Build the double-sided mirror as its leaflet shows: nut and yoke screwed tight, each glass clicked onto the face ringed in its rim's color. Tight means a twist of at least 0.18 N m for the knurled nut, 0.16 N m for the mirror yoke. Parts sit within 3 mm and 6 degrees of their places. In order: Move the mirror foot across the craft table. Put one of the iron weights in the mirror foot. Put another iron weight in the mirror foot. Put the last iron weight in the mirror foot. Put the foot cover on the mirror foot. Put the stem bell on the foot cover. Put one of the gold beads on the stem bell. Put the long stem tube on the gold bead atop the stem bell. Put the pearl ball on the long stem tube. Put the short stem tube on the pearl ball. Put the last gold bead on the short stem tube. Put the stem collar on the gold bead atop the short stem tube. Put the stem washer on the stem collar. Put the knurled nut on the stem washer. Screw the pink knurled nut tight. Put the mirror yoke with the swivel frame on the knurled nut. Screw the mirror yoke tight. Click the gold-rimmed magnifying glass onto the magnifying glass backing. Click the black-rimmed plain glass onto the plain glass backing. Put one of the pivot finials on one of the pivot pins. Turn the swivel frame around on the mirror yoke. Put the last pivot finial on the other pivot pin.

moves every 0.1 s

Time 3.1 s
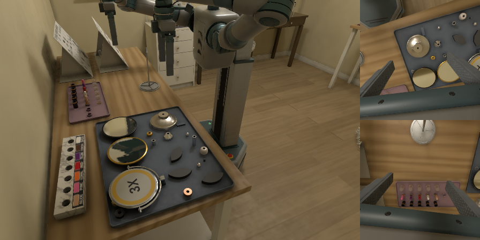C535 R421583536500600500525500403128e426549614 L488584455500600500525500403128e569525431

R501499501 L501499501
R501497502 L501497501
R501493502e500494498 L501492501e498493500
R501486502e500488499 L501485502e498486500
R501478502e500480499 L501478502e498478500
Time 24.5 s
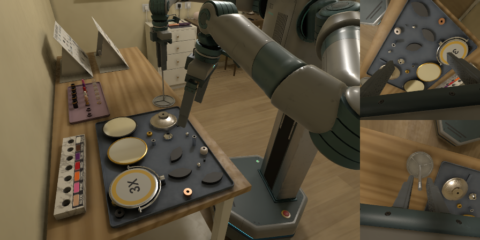C535 R480606506500600500548500412047e504533587 L509593391481598508461500408128e569550319

R502482501500500500524 L492548513
R502469504 L490557515499500500482
R505460513499501499500 L489562517
R509461526498503496513 L489564518499500500497
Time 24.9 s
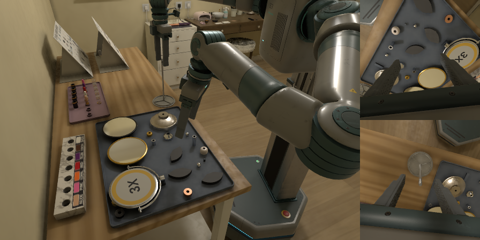C535 R481598507500600500548500412071e506529589 L505611396481598508461500408097e566560322

R516470542494510489500 L490564518
R521479553490517481515e537503551 L490562518
R523486556485523474500e543512555 L491555516e492528514
R523487552481526472515 L492546514
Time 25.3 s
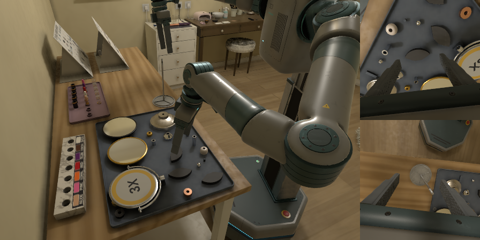C535 R486589523517598489531484406099e517528605 L501633401482598508461500408094e562572327

R521487545478528472500 L493537510
R519486541476528473515 L495529508
R517485539473528475500 L498517504
R516484540472528478500 L499507502
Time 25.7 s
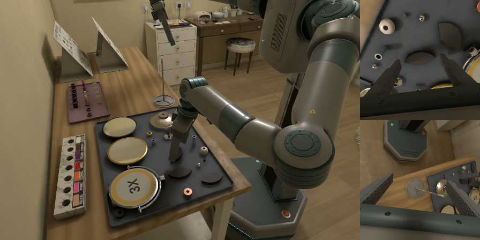C535 R493585538537580454490454412128e535536622 L499644404482598507461500408094e561577330

R515483542470528481500
R513483544470527484500
R511484543473524488500
R509485539477520491500
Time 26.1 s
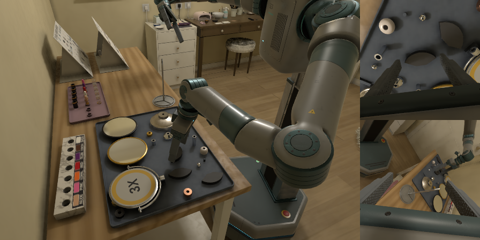C535 R497579553530551419454433441128e557541634 L499644405481598507461500408094e561577330

R507488533483514494500
R506490526488510496500 L501500499
R504494515493505498500
R503497506
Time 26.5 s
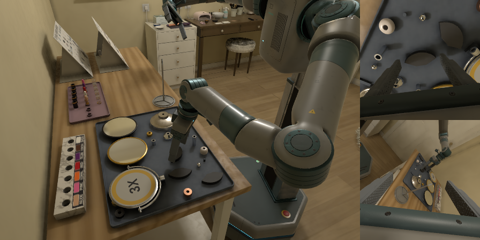C535 R499576563520534408443428460128e568541638 L499645405481598507461500408094e561577330

hold
hold
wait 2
L501499499
R502498497 L501499498
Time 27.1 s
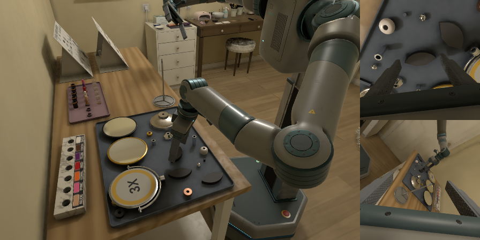C535 R499576563520533408443428461128e569541638 L499645405481598507461500408094e561577330

hold
hold
hold
L501500499
L501504499
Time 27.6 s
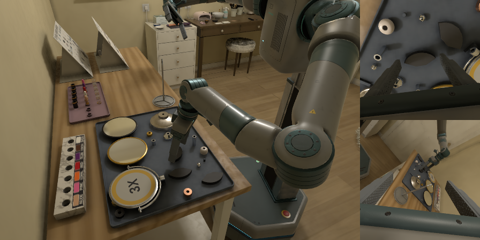C535 R499576563520533408443428461128e569541638 L499645404481598507461500408094e561577330

L502509499501499500500
L502512500
L502512500501499501500
L501508500
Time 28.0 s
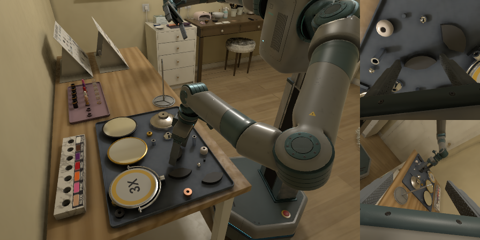C535 R499576563520533408443428461128e569541638 L499649404481598508462500407094e562579330

hold
hold
hold
L501499499500500500460
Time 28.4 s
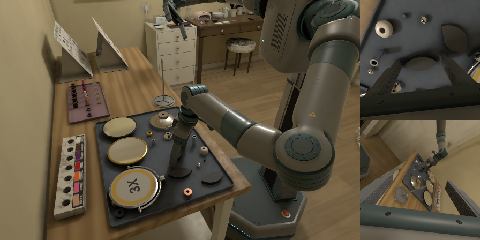C535 R499576563520533408443428461128e569541638 L499649404481598508462500407092e562579330

L501499499500500500460
L501499499500500500460
L501499499500500500490
L501497500500500500490
L501485500500500500490
L500470503
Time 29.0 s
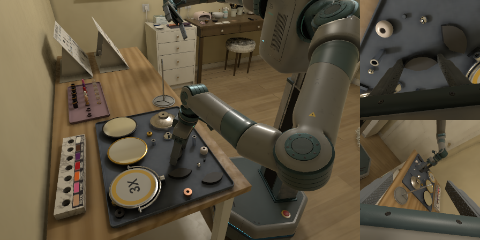C535 R499576563520533408443428461128e569541638 L499648404481598508462500407083e562579330

L499457513
L499453527500501500500
L498464545500502500500
L497479557500503500500
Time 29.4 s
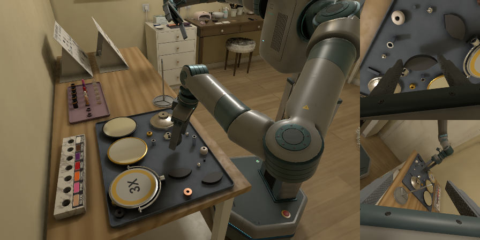C535 R499576562520534408443428461128e569541638 L499634412481598508462500408083e554575334

L497492566500503500500
L496497568500503500500
L497499568501503500500
L497500568501503501500
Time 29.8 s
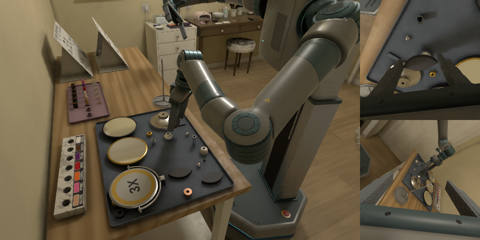C535 R499576563520533408443428461128e569541638 L497633435482598508458500409083e538580350

L498499567501503501500
L497499568501503501500
L497499568500503500500e469509563
L497499568500503500500e472508565
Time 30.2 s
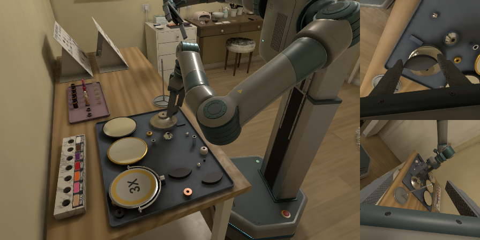C535 R499576563520534408443428461128e569541638 L495633458482598509455500410083e526583371

L497500568e476507565
L496499567501502501500e480504564
L496499566501502501500e483501563
L497499563501502501500e487500561
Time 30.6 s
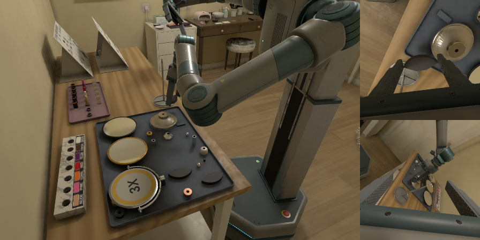C535 R499576563520533408443428461128e569541638 L493634482482598510453500412083e518585393

L498500554
L499502544501499501500
L500507531501492501500
L503511522501484500500
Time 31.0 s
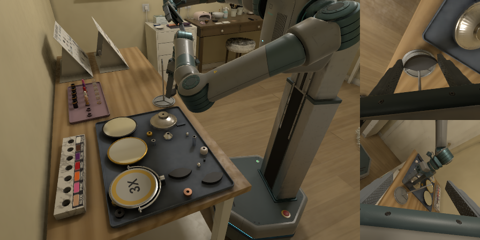C535 R499576563520533408443428461128e569541638 L492635498481598509454500411083e516585409

L505510518500472500500e501503531
L505506518500463500500e497494535
L504502520500457501500e491480538
L502501520500456501500e489472538
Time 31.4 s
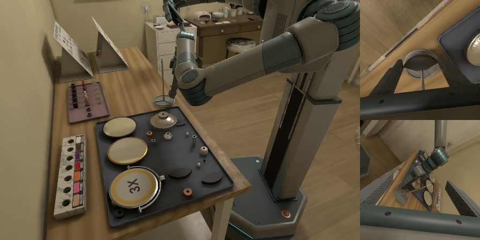C535 R499576563520534408443428461128e569541638 L493638505480598502492500400083e515584420

R501499499 L495506516500460501500e492475533
L489513510501467500500e498489527
L487521503501479500500
L488523498
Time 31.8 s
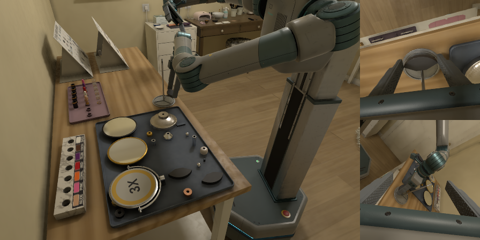C535 R499576563520533408443428461128e569541638 L490643510481598493532500405083e513579430

L493517497
hold
hold
hold
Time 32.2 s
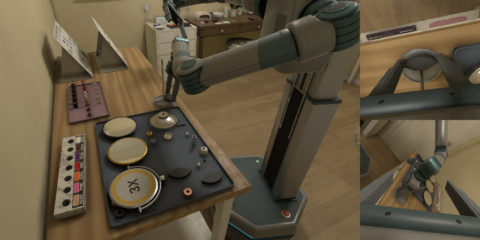C535 R499576563520533408443428461128e569541638 L488647509480598493535500406083e514581429

L501498499500499500500
hold
hold
hold
L501499500
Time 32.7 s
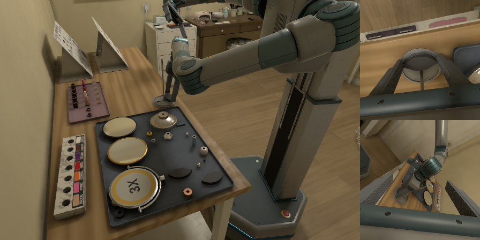C535 R499576563520533408443428461128e569541638 L488647509481598493535500406083e514581429

L501500500
L501501501
L501502500
L501503500
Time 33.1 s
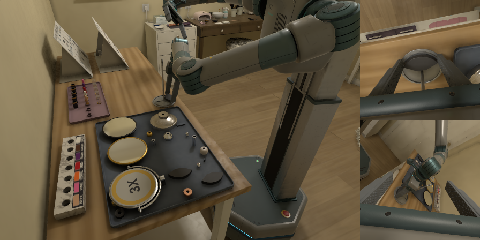C535 R499576563520533408443428461128e569541638 L488648509481598493535500406083e514581430

L501504500
hold
hold
L501499499
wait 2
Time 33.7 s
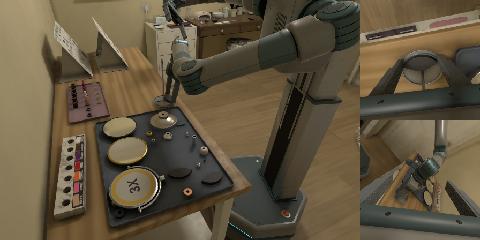C535 R499576563520533408443428461128e569541638 L488649509480598493535500406083e515582430

L501499499500500499514
L501499499500500499506
hold
hold
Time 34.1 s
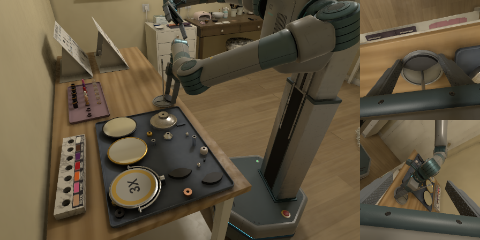C535 R499576563520533408443428461128e569541638 L488650509481598493535500406089e515582430

L502494499
L504483500
L509472500500503500500
L516464500500509500500
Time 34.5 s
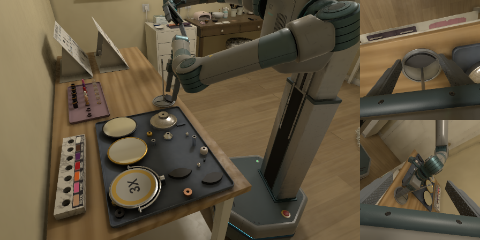C535 R499576563520533408443428461128e569541638 L490644510481598493534500406089e514580430

L517466494500522500500e491482484
L513473484500539500500e490482467
L505484475500553500500e490481452
L499492471500560500500e492481445
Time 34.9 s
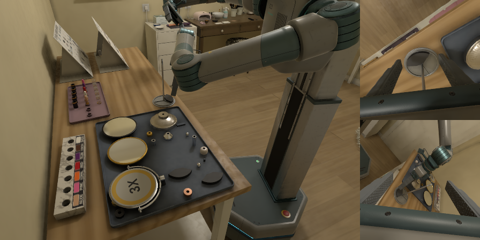C535 R499576563520533408443428461128e569541638 L493635505480598502488500401089e510574420

L498497463501548500500e497486441
L501498451502524499500e503495438
L504498441505493497500
L505499436508467495500
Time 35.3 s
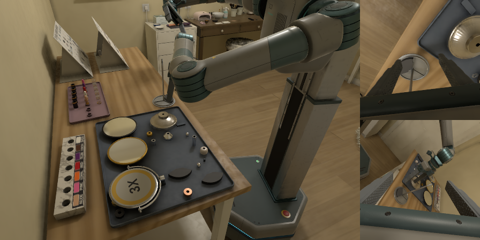C535 R499576563520533408443428461128e569541638 L493635488482598511466504406089e511571399

L505499438510450493500
L504499442511442492500
L504498447512440491500
L504499451511439491500
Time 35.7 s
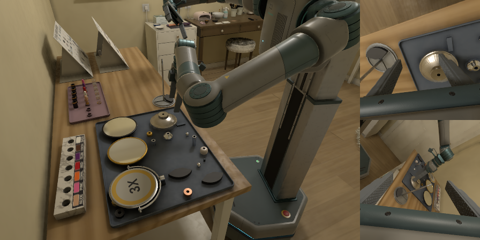C535 R499576563520533408443428461128e569541638 L495635469483598513532518407089e519578379

L504499454511439490500e529525463
L504499457511440490500
L503498459511440490500
L503498460510440490500
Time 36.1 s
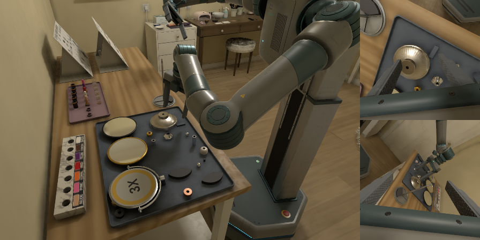C535 R499576563520533408443428461128e569541638 L496634454485598515586520454089e529586367

L503498461510439490500
L504499461509439489500
L504499461509439489500
L504499461509439489500
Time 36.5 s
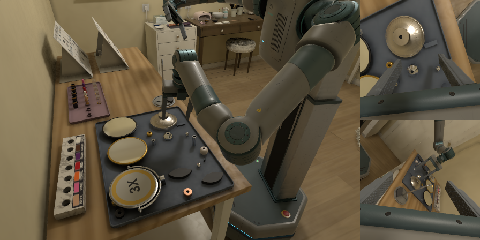C535 R499576563520533408443428461128e569541638 L497634441487598516596509525089e539591358

L504499462509440489500
L504499463509440488500
L504499462508440488500e524502478
L504499462507439487500e522498478
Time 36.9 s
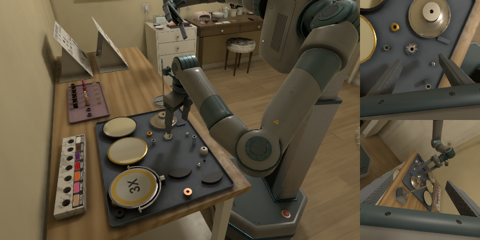C535 R499576563520533408443428461128e569541638 L498634429489598518556492582089e549595351

L504498462507439488500
L504499462507439487500
L504498461507440487500
L504499460506440487500e521493479
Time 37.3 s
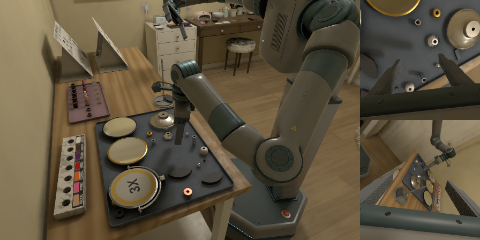C535 R499576563520533408443428461128e569541638 L499633416491598519486480597089e557595344

L504499459506440487500e522490477
L504499458505439487500e522491479
L504499456505439486500
L505499453505439486500
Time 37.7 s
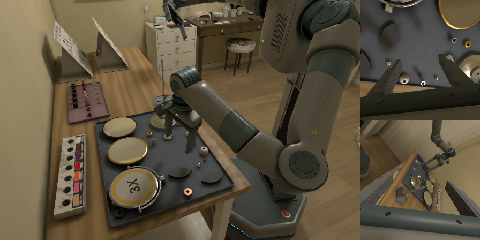C535 R499576563520533408443428461128e569541638 L500633401493598519423482561089e566593336

L505500450505440486500
L505502448504440486500
L505509452503445487500
L504518462502455489500
